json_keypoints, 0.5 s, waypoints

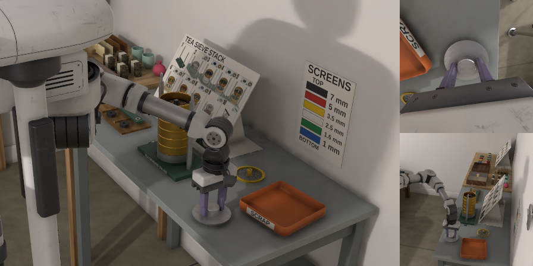R 656 37 26, 0 0 -100, -100 3 0, 44. Base. Camera -233 -1020 959, 55 70 -46, 80 -60 5
{"arm": {"points": [656.7, 37.0, 146.3, 688.3, 36.0, 26.2, 624.1, 37.7, 26.4]}, "base": [0.0, 0.0, 0.000]}

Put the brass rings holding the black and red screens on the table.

{"arm": {"points": [656.7, 37.0, 155.3, 696.6, 35.7, 35.1, 615.8, 38.0, 35.4]}, "base": [0.1, 0.2, 0.000]}
